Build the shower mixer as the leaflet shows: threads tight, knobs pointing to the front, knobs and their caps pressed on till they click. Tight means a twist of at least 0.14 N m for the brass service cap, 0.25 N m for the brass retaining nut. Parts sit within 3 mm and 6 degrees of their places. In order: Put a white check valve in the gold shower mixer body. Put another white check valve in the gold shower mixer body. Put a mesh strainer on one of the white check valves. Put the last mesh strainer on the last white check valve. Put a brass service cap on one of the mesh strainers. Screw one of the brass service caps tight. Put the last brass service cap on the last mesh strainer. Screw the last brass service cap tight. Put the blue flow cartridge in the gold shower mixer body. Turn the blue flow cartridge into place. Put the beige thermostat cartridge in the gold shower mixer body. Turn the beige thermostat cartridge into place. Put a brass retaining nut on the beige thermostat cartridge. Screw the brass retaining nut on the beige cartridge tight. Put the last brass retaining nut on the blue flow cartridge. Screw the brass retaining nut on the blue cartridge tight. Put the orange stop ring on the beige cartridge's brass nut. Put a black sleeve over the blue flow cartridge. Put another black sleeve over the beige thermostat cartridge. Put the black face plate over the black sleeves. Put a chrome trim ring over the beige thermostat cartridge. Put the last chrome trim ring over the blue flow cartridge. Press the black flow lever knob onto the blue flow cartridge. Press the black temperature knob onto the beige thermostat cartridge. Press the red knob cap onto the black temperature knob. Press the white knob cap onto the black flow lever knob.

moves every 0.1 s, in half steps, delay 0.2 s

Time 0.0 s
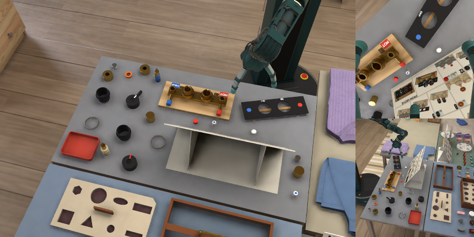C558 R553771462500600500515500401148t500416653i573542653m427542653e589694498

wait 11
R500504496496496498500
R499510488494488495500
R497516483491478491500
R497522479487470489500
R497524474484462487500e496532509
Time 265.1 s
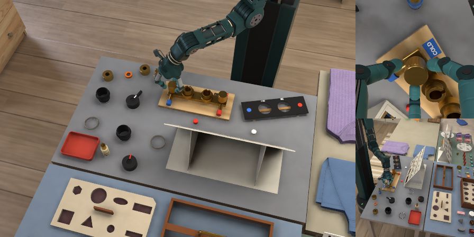C558 R480810485499600500598501517044t500470652i526515652m474515652e554750522

hold
Rt500504500i501500500m504498500
hold
Rt500504500m504498500
Rt500499500m501499500
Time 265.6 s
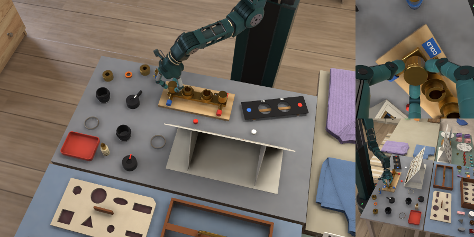C558 R480810485499600500599501517035t500475652i524514652m478513652e554750522

Rt500503499i495497498m504498498
Rt500506497i490494496m508495496
Rt500505498i492495497m507496497
R500500500500510500500t500506498i492495497m508495497
R500500500500528500500t500507498i491495497m509494496
R500500500500544500500t500508497i490494496m510494495
R500500500500550500500
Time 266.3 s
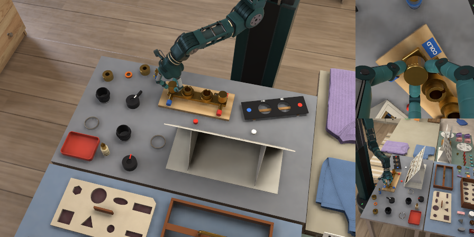C558 R480810485499600500599501515032t500477652i522513652m480511652e554750522

R500500500500550500500
R501498498500550500500
R501498498500550500500
R501498498500550500500
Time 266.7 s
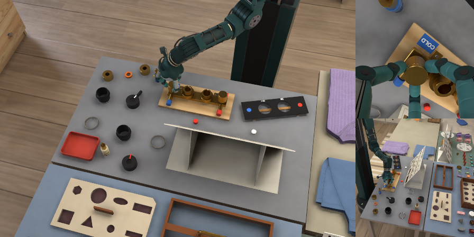C558 R480810485499600500598501482031t500477652i522513652m481511651e551749519

R501498498500550500500t500509496i488493495m511493495
R501498498500552500500t500510496i487492494m512492494
R501500498498552499500t500512495i485491493m514491493
R501500498498550499500
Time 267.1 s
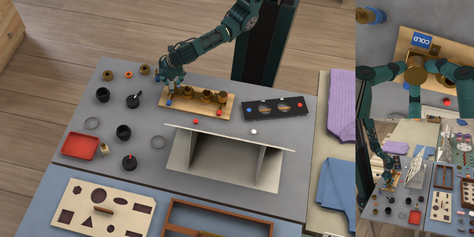C558 R480810485499600500585501448031t500477652i522513652m481511651e548748516

R504498497501550498500
R502498496501550498500m513491493
R502498496500550500500
R501498498498550499500
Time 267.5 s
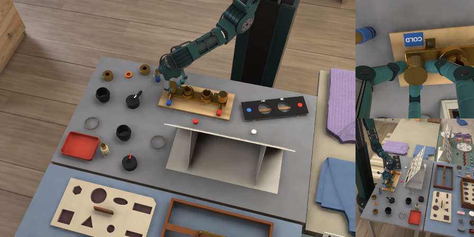C558 R480810485499600500561501421030t500477652i522512651m481511651e543746511

R501498498498550499500
R502498496498550499500
R502498496500542500500
Ri486492494m513491493
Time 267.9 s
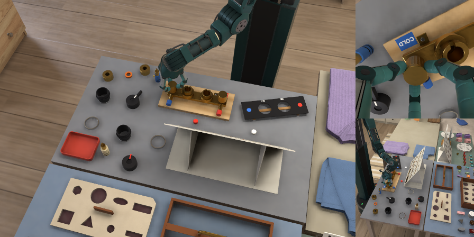C558 R480810485499600500529500404030t500477652i521512651m481511651e537743508

Rm513491493
R502498496498500499500m513491493
Rm513491493
R501500498500500500500m513490493
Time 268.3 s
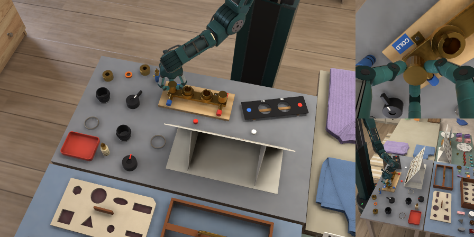C558 R480810485499600501510501401030t500477652i521512651m481511651e534742506

Rm513490493
Rm513490493
Rm513490493
R500500500500500500500m513490493
Rm513490493
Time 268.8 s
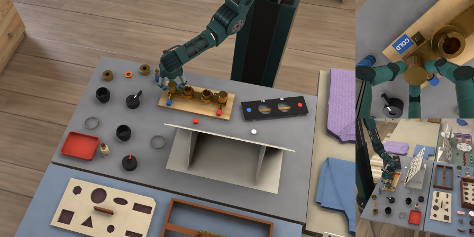C558 R480810485499600501510501400030t500477652i522512652m481511651e534742506

Rm513490493
Rm513490493
Rt500509496i490494495m510492495
Rt500503499i496498499m503497499
Rt500499500i501500500m499500500
Rt500499500m499501500
Rt500498500i501501500m498501500
Rt500498500i502501500m498501500
Rt500497500i503502500m497502500
Rt500497500
Rt500497500i501501500m497502500
hold
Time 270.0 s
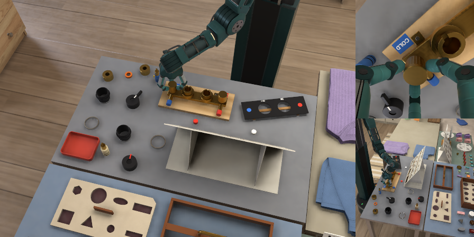C558 R480810485499600501510501400037t500473652i525514652m478513652e534742506

R500500500500494500500m498501500
R501500498498462499500t500499500
R502500496499430497500
R504500497499412497500
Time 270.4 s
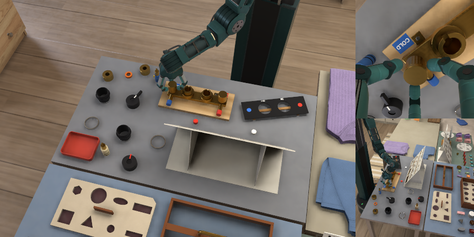C558 R480810485499600501514501401043t500470652i526515652m475515652e534742506

R503498499500408500500
R502498501499408502500
R502500501499410502500
R500500500500410500500
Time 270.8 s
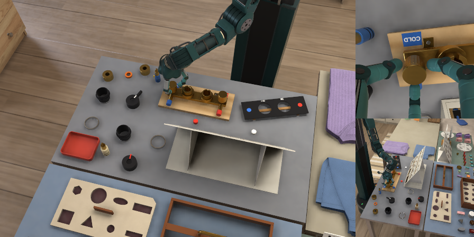C558 R480810485500600500569500428043t500470652i526515652m474515652e542746511

R500500500500410500500
R499500502500408500500
R501500503499414502500
R499498502499446502500
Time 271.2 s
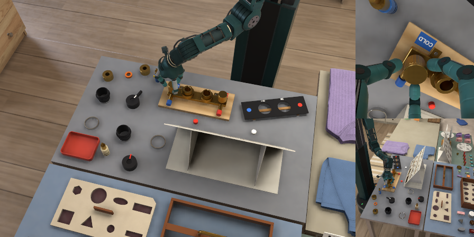C558 R480810485501600501599500485043t500470652i526515652m474515652e550749519

R499500502499480502500
hold
R500500500500500500500t500502500i499499500m502499500
Rt500504500i497498500m503498500
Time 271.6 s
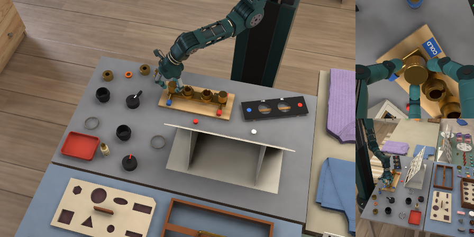C558 R480810485499600500599501517043t500470652i526515652m474515652e554750522

hold
Rt500504500i497498500m503498500
Rt500504500i496498500m503498500
Rt500504500i501500500m503498500
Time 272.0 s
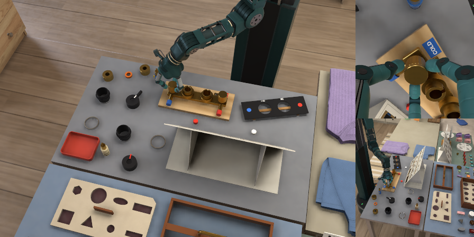C558 R480810485499600500599501517037t500473652i524514652m477513652e554750522

Rt500504500m503498500
Rt500501499i497498499m502499499
Rt500505498i489494497m507496497
Rt500506497i488493496m508495496
R500500500500504500500t500508497i488493495m510495496
R500502500500520500500t500508497i488493495m510494496
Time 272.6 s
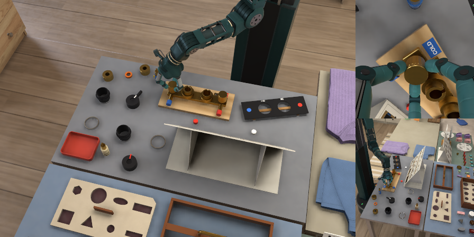C558 R480810485499600500599500517032t500477652i523513652m480512652e554750522

R500502500500538500500
R500500500500548500500
R501500498500550500500t500509497i488493495m511494495
R501502498500550500500t500508497i489493495m510495496
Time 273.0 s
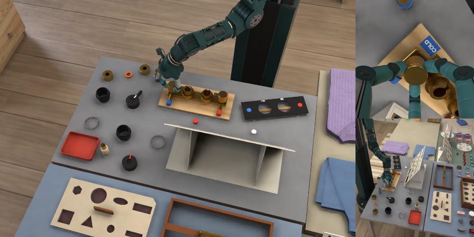C558 R480810485499600500600501499031t500477652i522513652m480511652e553750521

R501500498500552500500i488493494m510494495
R503500499500552500500t500510496i486492494m512494495
R501500498500550500500t500511495i485491493m514493493
R501500498501550498500t500512495i484490493m514492493
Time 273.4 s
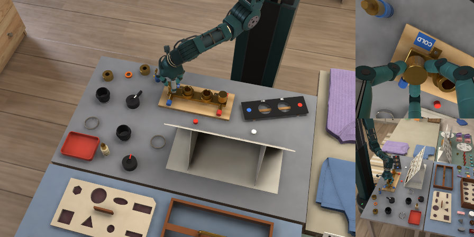C558 R480810485499600500593501463031t500477652i522513652m481511652e550749518

R502500496501550498500
R504500497500550500500
R504500497498550499500
R502500496498550499500
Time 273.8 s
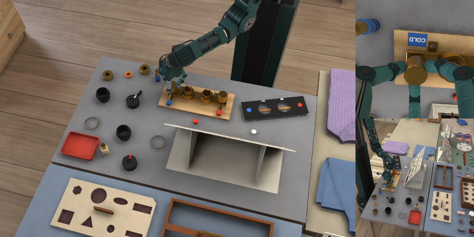C558 R480810485499600501574501433030t500477652i522512652m481511652e545747514

R502500496500550500500
R502500496500552500500
R502502496499552497500
R502502496499550497500
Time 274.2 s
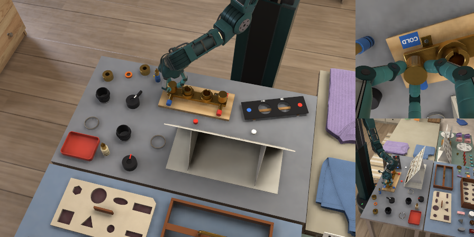C558 R480810485499600501545501411030t500477652i521512652m481511652e541745510

R502500496498546499500
R502500496498530499500
hold
hold
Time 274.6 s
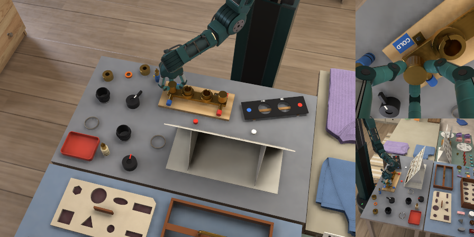C558 R480810485499600500512501401030t500477652i521512652m481511652e535742507

Rt500509496i489493495m511494495
Rt500503499i496497499m504498499
Rt500499500i501500500m499500500
Rt500499500i501501500m499501500
Rt500499500i502501500m498501500
Rt500498500i502501500m498501500
R501500498500500500500t500497500i503502500m497502500
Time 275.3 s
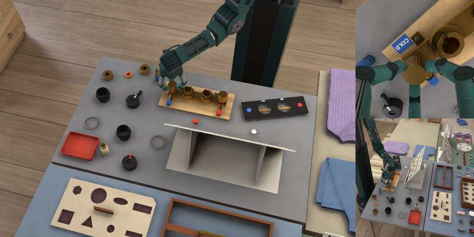C558 R480810485500600500510500401034t500475652i522513652m479512652e534742506

hold
Rt500498500
Rm498501500
R500500500500494500500t500499500
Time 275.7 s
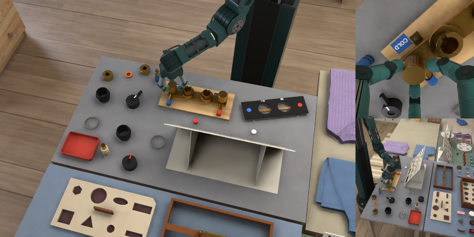C558 R480810485500600500510500401040t500472652i525514652m477514652e534742506

R500500500500464500500m498501500
R500502500500430500500t500499500
R502500501500412500500
R502500501500408500500
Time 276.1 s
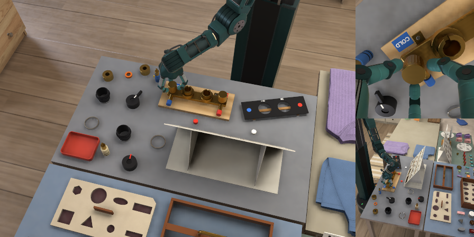C558 R480810485500600500527500404043t500470653i526515652m475515652e536743507

R502500501500408500500
R499500502500408500500
R500500500499410502500
R500500500499410502500
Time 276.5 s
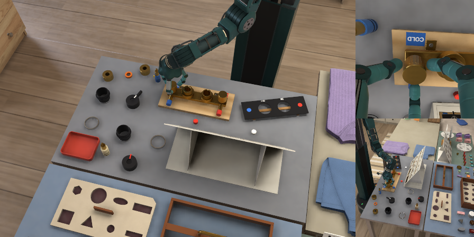C558 R480810485501600500580500440044t500470653i526515652m474515652e545747513

R502500501500410500500
R499498502500414500500
R499500502499446502500
hold
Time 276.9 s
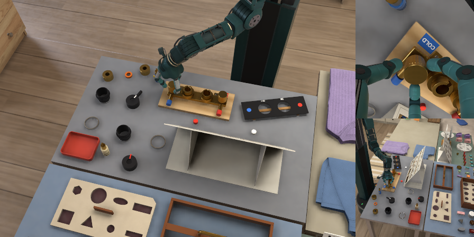C558 R480810485501600501600499501044t500470653i526515652m474515652e552749520

R500500500
R498500499500500500500t500503500i498499500m502499500
R500500500t500505500i496498500m504498500
Rt500505500
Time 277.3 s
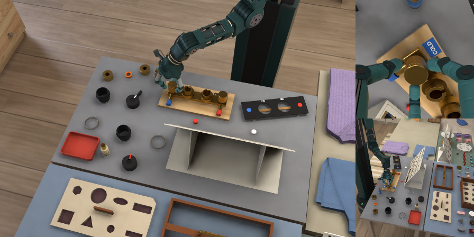C558 R480810485500600500599500517044t500470653i526515652m474515652e554750522

Rt500505500i499499500m504498500
Rt500505500i501500500m504498500
Rt500505500m504498500
R500500500500502500500t500500499m504498500
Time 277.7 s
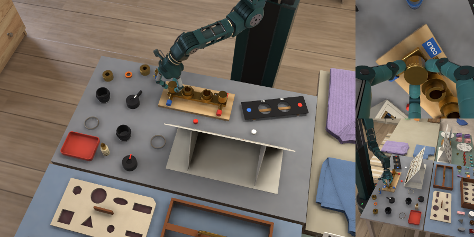C558 R480810485500600500599500517035t500476653i524514653m478513652e554750522

R502500501500520500500t500504498i495497498m503498498
R502500501500538500500t500508496i488493495m509495495
R502500501500548500500t500511496i487492495m511494495
R500500500500552500500i489494496
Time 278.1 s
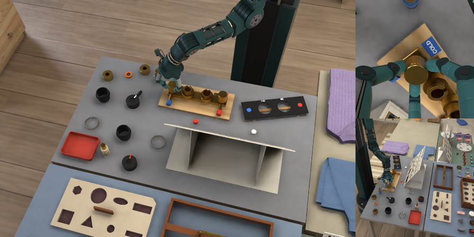C558 R480810485500600500600500508033t500476652i523513652m480512652e554750522

R500500500500552500500m509494496
R500500500500550500500
R502500501500550500500
R503500499501550498500
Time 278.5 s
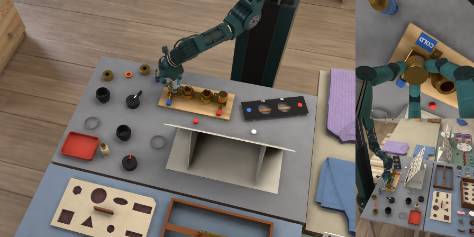C558 R480810485499600500596501472031t500477652i522513652m481511652e551749519

R503500499501550498500t500511496i489493495m510493495
R503500499500550500500m510493495
R503498499500550500500t500512495i488492494m511492494
R503498499500550500500t500514494i486491493m513491493
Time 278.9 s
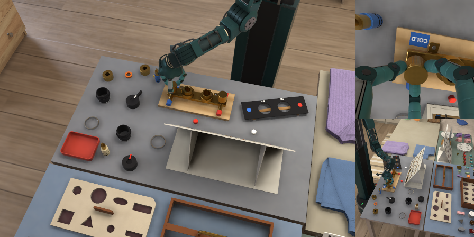C558 R480810485500600500580500440030t500477652i522513652m481511652e547748515

R503500499501550498500i486491493m514491493
R504498497501550498500i486491494m513491493
R504498497498552499500i486491494m513490493
R504500497498550499500i486491494m513490493
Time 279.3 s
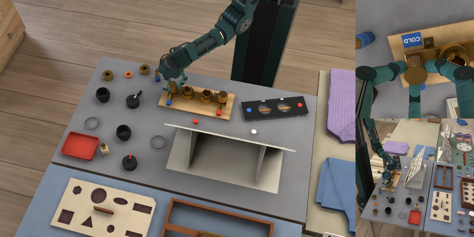C558 R480810485499600501553501415030t500477652i522513652m481511652e542746511

R504500497498550499500i486491494m513490493
R504498496499546497500i486491494m513490493
R504498496499530497500i486490494m513490493
Ri487491493m513490492
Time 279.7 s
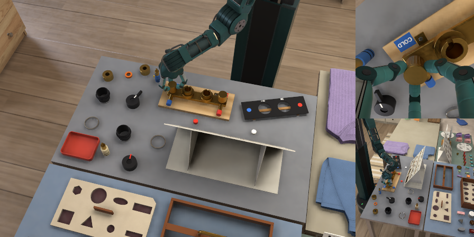C558 R480810485499600500519501402030t500477652i521512652m481511652e537743507

R504500496498502499500i487490493m513489493
Ri487490493m513489493
Ri487490494m513489493
R501500498500500500500i487490494m513489493
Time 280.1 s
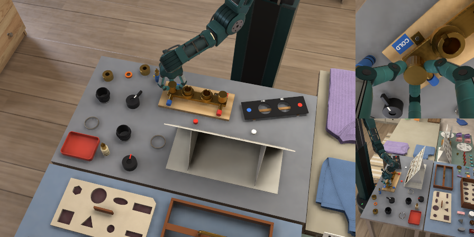C558 R480810485499600501510501400030t500477652i521512652m481511652e534742506

Ri487490494m513489493
Ri487490493m513489492
Ri487490493m513489493
R500500500500500500500i487490493m512488493
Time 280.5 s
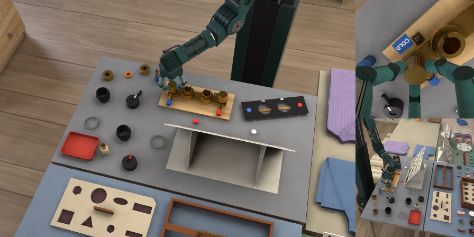C558 R480810485499600501509501400030t500477652i521512652m481511652e534742506

Ri487490494m512488493
Ri487489493m512488493
Ri487489493m512488493
Ri487490493m512489493
Rt500506497i494495497m506494497
Rt500499500i500500501m500500501
Ri501500500m499501500
Rt500499500i501501500m498501500
Rt500498499i502501499m498501499
Rt500497500i503502500m497502500
Rt500494500i504502500m496502500
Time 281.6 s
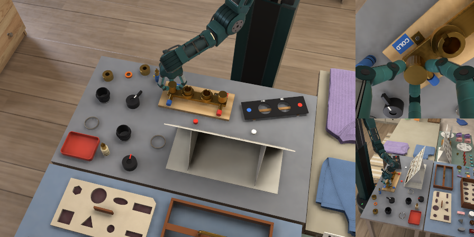C558 R480810485499600501509501400034t500476653i523513652m479512652e534742506

Rt500496500i502501500m496502500
Rt500497500m497502500
hold
R501500498498476499500
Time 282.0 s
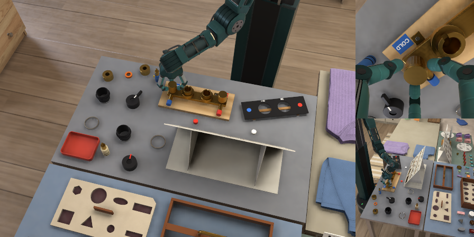C558 R480810485499600501509501400042t500470652i527515652m476514652e534742506

R502500496498440499500
R504500497498416499500
R503498499500408500500
R502498501502408501500
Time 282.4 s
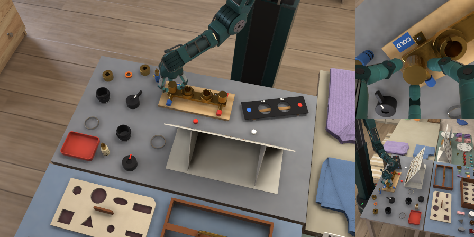C558 R480810485500600500528500404044t500470652i526515652m474515652e537743508

R500500500500408500500
R500502500500410500500
R499502502500410500500
R501500503499410502500
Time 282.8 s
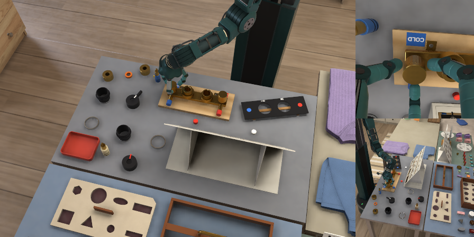C558 R480810485500600500581500442044t500470652i526515652m474515652e546747514

R502498501499410502500
R500498500499432502500
R497498501499466502500
hold
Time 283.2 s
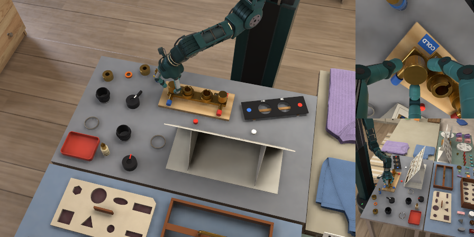C558 R480810485500600500600500503044t500470652i526515652m474515652e553750521

hold
Rt500504500i497498500m503498500
hold
Rt500505500i497498500m503498500
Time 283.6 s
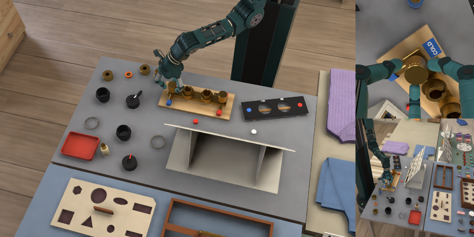C558 R480810485499600500598501518044t500470652i526515652m474515652e554750522

Rt500504500i496498500m503498500
Rt500504500m503498500
Rt500504500i501500500m503498500
Rt500499500m503498500
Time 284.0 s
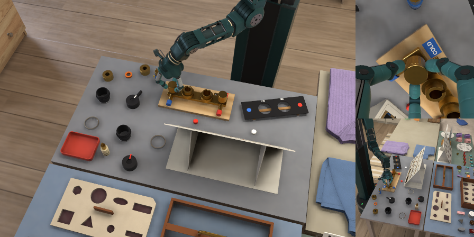C558 R480810485499600500598501517036t500475652i524514652m477513652e554750522

Rt500502499i496498499m502499499
Rt500507497i489494496m508496496
Rt500508497m508495496
R500500500500512500500t500507498i491495497m507496497
R500500500500532500500t500507497i490494496m508495496
R500500500500546500500t500509497i488493496m510494496
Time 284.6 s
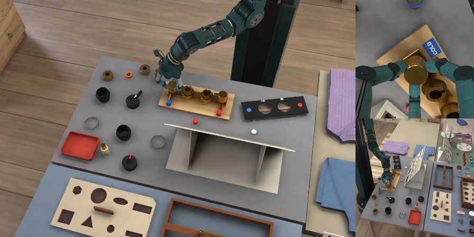C558 R480810485499600500599501517031t500477652i522513652m480512652e554750522

R501500498500550500500i489494495
R501500498500552500500
R501500498501552498500t500510496i487493494m511493495
R501500498501550498500t500511495i485492493m513492494
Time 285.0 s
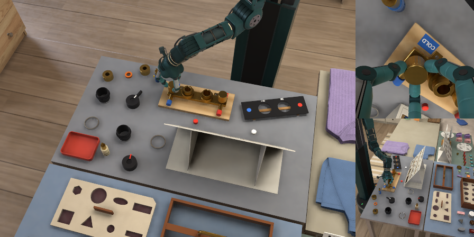C558 R480810485499600500599501485031t500477652i522513652m480511652e552749520

R501500498500550500500t500513495i484491493m514491493
R503500499500550500500
R503500499500550500500
R503500499500550500500
